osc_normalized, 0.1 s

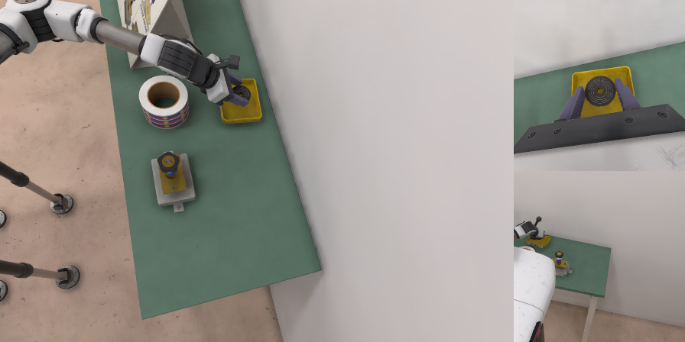R 877 87 58, 70 1 -72, 1 -100 0, 55. Camera 683 -390 805, 22 31 -92, 96 -25 15

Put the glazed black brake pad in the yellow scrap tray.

[-0.005, 0.003, -0.063, 0.000, 0.000, 0.000, 0.22]
